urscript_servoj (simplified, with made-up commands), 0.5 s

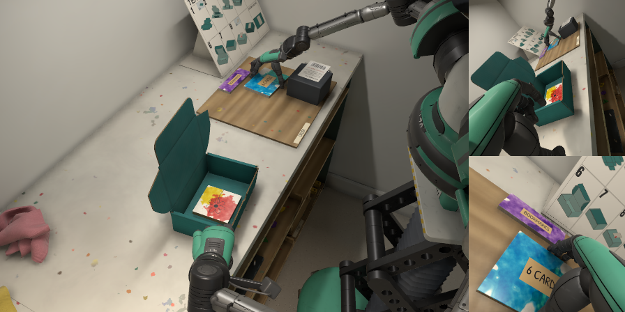R joints 42 80 -73 70 73 -20 29, 447 -617 24, 2 0 -100, 92 -40 2, 96, tips 16 -14 122, 22 107 124, 4 107 123, -13 108 120, -28 105 102. L joints 69 66 -85 90 140 -57 -88, 455 212 151, 4 -32 -95, -7 95 -32, 45, tips 15 -6 122, 15 -88 122, 6 -44 74, -10 -40 66, -22 -39 60. Torso joints 332. Base. Camera 373 690 906, 10 -71 -70, -99 -16 2
right: servoj([0.7278, 1.3914, -1.2695, 1.2276, 1.2742, -0.3484, 0.4991])
right: rq_move(0)
right: set_thumb([0.016, -0.014, 0.122])
right: set_index([0.022, 0.107, 0.124])
right: set_middle([0.004, 0.107, 0.123])
right: set_ring([-0.013, 0.108, 0.120])
right: set_little([-0.028, 0.105, 0.102])
left: servoj([1.2108, 1.1565, -1.4856, 1.5648, 2.4396, -0.9875, -1.5443])
left: rq_move(136)
left: set_thumb([0.015, -0.006, 0.122])
left: set_index([0.015, -0.088, 0.122])
left: set_middle([0.006, -0.044, 0.074])
left: set_ring([-0.010, -0.040, 0.066])
left: set_little([-0.022, -0.039, 0.060])
set_torso([0.332])
set_base([0.000, 0.000, 0.0000])

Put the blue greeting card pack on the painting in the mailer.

right: servoj([0.7280, 1.3910, -1.2696, 1.2269, 1.2753, -0.3486, 0.4978])
right: rq_move(26)
right: set_thumb([0.017, -0.002, 0.124])
right: set_index([0.022, 0.108, 0.123])
right: set_middle([0.004, 0.100, 0.123])
right: set_ring([-0.012, 0.099, 0.122])
left: rq_move(135)
left: set_thumb([0.015, -0.005, 0.121])
left: set_index([0.015, -0.088, 0.123])
left: set_ring([-0.009, -0.040, 0.066])
